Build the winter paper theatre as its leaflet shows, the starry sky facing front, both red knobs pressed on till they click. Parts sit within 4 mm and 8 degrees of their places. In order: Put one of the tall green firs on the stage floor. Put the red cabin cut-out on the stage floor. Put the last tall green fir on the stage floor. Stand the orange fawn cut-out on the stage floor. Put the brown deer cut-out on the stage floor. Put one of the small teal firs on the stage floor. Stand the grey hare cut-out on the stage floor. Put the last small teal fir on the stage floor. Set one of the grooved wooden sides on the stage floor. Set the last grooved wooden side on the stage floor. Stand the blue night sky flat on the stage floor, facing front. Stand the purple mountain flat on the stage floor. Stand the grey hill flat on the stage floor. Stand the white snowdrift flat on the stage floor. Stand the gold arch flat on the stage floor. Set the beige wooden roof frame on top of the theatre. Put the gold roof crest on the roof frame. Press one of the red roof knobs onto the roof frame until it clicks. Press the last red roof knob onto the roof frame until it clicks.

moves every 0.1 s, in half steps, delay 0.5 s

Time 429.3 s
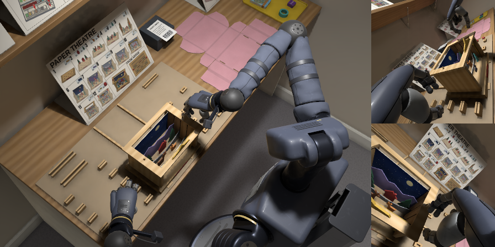C558 R532791434501600504419499558031t515524624i524570625m506569625r490540566l479539560e604728475 L480793358501590544497544410031t515477624i524430625m506431625r490460566l479461560e505761241

R542554584497502500500e581534484
R539558582
R537564578499500502500
R534570572499500502500
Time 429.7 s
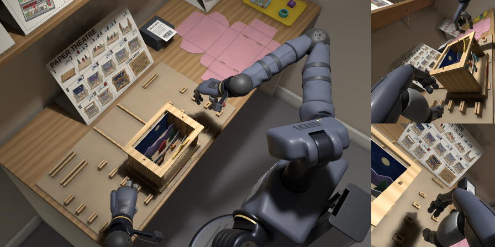C558 R542800454501600503419499558031t515524624i524570625m506569625r490540566l479539560e629740479 L480793358501590544497544410031t515477624i524430625m506431625r490460566l479461560e505761241

R526574553
R517568533499502502500
R506540515
R502512504500500500500
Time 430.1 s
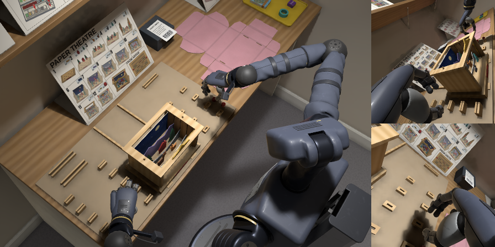C558 R550812473501600501419500559031t515524624i524570625m506569625r490540566l479539560e647749476 L480793358501590544497544410031t515477624i524430625m506431625r490460566l479461560e505761241

hold
hold
hold
hold
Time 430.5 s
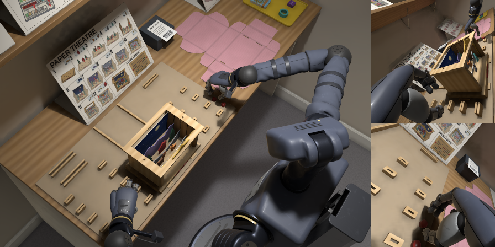C558 R555827483500600500420500560031t515524624i524570625m506569625r490540566l479539560e652754474 L480793358501590544497544410031t515477624i524430625m506431625r490460566l479461560e505761241

hold
R497498500
hold
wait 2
R501514498
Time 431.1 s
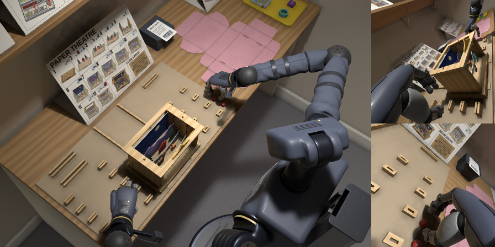C558 R555828484500600500419500559031t515524624i524570625m506569625r490540566l479539560e652755474 L480793358501590544497544410031t515477624i524430625m506431625r490460566l479461560e504761241

R501528498
R502532501
R502530501
R501518498
hold
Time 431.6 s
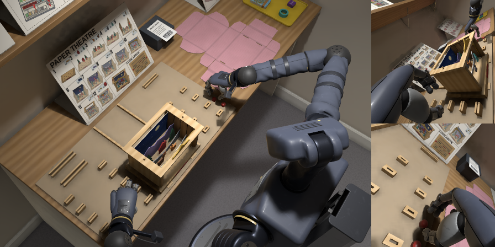C558 R555828484500600500419500559031t515524624i524570625m506569625r490540566l479539560e652754474 L480793358501590544497544410031t515477624i524430625m506431625r490460566l479461560e504761241

R500500500
Rt500504500i500496500m500497500
Rt500505500i500495500m500496500
Ri500495500m500496500
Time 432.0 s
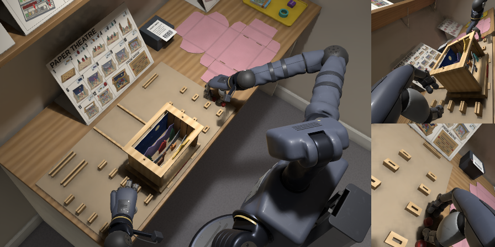C558 R555834484500600500419500559031t515524624i524570625m506569625r490540566l479539560e650756475 L480793358501590544497544410031t515477624i524430625m506431625r490460566l479461560e505761241

Rt500504500i500495500m500496500
Rt500503500i500495500m500496500
Rt500503500i500495500m500496500
Rt500503500i500495500m500496500
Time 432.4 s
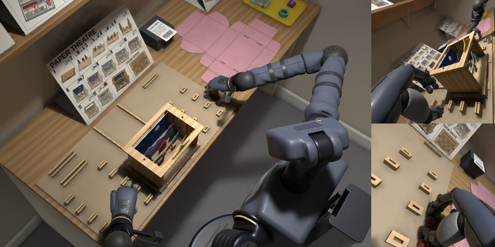C558 R555835484500600500419500559027t515526624i524568625m506568625r490540566l479539560e650756475 L480793358501590544497544410031t515477624i524430625m506431625r490460566l479461560e505761241

Rt500504500i500495500m500496500
Rt500499500m500496500
Rt500503499m500499499
R500498500t501511497i499496498m500497498r500500498l500500498
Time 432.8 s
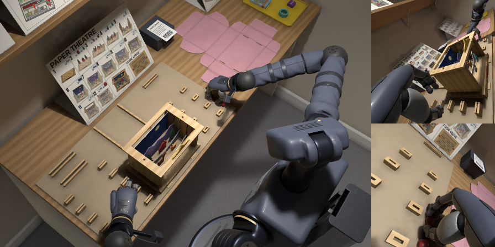C558 R555835484500600500419500559016t515531624i524561625m506563625r490540566l479539560e650756475 L480793358501590544497544410031t515477624i524430625m506431625r490460566l479461560e505761241

R500490500t502518494i499494497m500495497r500500497e502492501
R500478500t502518494i498492497m500494497r500500497l501500497
R500464497i498491497m500492497r500500497
R495452493t501514495r500500497l501501497
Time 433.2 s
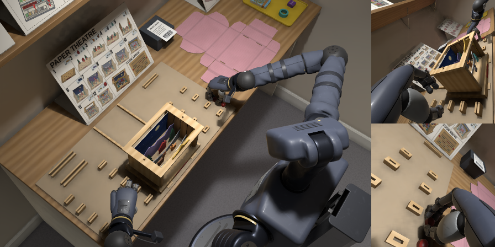C558 R555835484500600500419500559013t515531625i524557626m506559625r490540566l479539560e650756475 L480793358501590544497544410031t515477624i524430625m506431625r490460566l479461560e505761241

R484436479r500500497
R473424464r500500497l500500498
R463424451m499491496r500501497l500500498e465472510
R456430443
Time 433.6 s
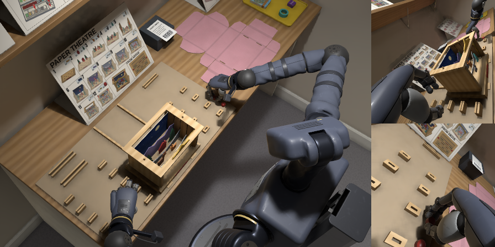C558 R555831484500600500419500559009t515535623i524557625m506560625r490540563l479539557e651755475 L480793358501590544497544410031t515477624i524430625m506431625r490460566l479461560e504760241

R450436438r500501498l500501498
R448444434
R447450430
R445452428r499501499l500501499
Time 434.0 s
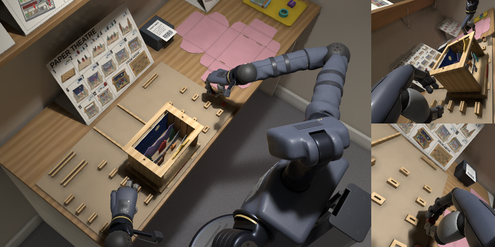C558 R551817478500600500420500559009t515535623i524556625m506560625r490540559l479540554e650752475 L480793358501590544497544410031t515477624i524430625m506431625r490460566l479461560e504760241

R444456427e408454501
R442458426e404450493
R442462426
R442466423
